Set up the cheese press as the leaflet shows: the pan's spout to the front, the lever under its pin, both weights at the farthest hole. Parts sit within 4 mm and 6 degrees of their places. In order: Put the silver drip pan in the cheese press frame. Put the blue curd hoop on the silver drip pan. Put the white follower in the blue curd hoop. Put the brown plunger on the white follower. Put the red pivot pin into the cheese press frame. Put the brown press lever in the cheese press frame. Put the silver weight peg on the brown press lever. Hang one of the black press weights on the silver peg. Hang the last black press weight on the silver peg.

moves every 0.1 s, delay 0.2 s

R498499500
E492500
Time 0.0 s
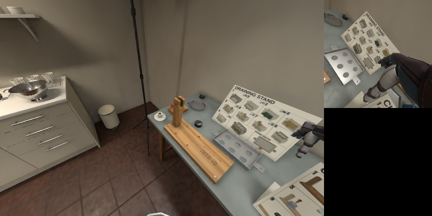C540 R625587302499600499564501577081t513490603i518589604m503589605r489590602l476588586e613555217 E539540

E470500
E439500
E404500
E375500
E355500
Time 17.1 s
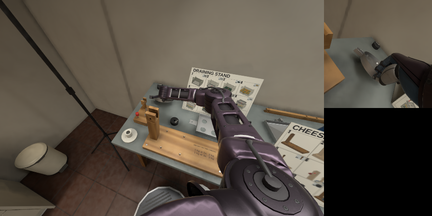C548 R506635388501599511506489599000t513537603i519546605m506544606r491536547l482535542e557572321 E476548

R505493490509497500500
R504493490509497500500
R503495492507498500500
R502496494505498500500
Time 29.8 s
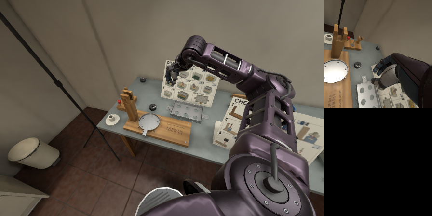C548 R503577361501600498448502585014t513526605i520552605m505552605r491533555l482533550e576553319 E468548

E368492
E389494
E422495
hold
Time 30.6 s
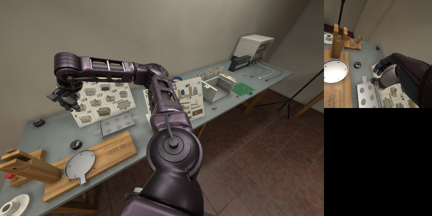C545 R413578325502600499404502527014t513526605i520552605m505552605r491533555l482533550e495554344 E425545

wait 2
B499499500
B496495500
B492489499
B488483499
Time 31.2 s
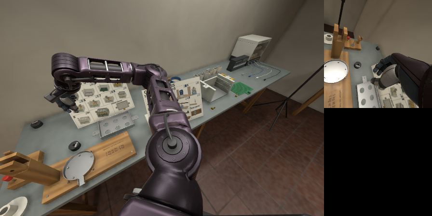C545 R413578325502600499404502527014t513526605i520552605m505552605r491533555l482533550e495554344 E425545

B485477498
B481471498
B477466498
B473462498
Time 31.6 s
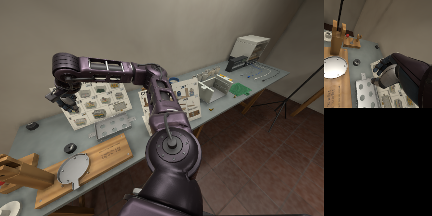C545 R413578325502600499404502527014t513526605i520552605m505552605r491533555l482533550e497554346 E425545

B471458497
B467453496
B465449496
B462446496
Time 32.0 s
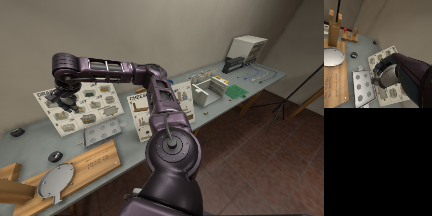C545 R413578325502600499404502527014t513526605i520552605m505552605r491533555l482533550e496554345 E425545

B460443496
B459441496
B458440496
B457438496
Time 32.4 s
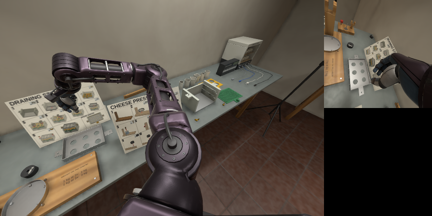C545 R413578325502600499404502527014t513526605i520552605m505552605r491533555l482533550e495554344 E425545

B456437496
B456437496
B455436496
B456437496
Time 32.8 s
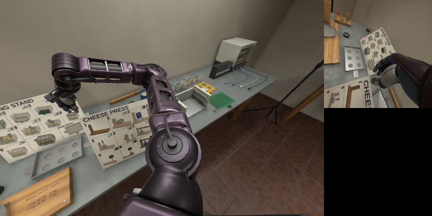C545 R413578325502600499404502527014t513526605i520552605m505552605r491533555l482533550e498554347 E425545

B456438496
B458440496
B460442496
B462444496
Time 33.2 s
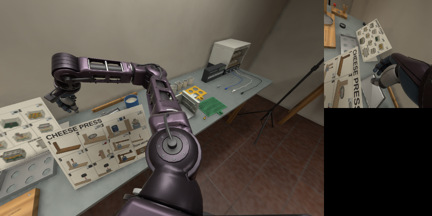C545 R413578325502600499404502527014t513526605i520552605m505552605r491533555l482533550e497554346 E425545

B464449496
B466452496
B468455497
B471459497
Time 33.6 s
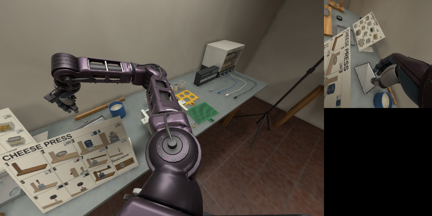C545 R413578325502600499404502527014t513526605i520552605m505552605r491533555l482533550e497554345 E425545

B476465498
B479469498
B483475499
B486480499
